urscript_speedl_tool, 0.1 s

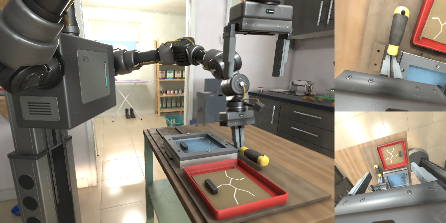R 178 11 406, 0 100 1, -96 0 -28, 110. L 245 270 619, 7 97 -22, -95 0 -33, 5. Base. Camera 1216, 0 23 97, 100 0 0

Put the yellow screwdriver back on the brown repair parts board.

speedl(in_tool([0.000, 0.000, 0.000, 0.00, 0.00, 0.00]), a=5) # right
rq_move(0) # right
speedl(in_tool([-0.003, -0.002, 0.013, 0.00, 0.00, 0.00]), a=5) # left
rq_move(255) # left
set_base([0.000, 0.000, 0.00])
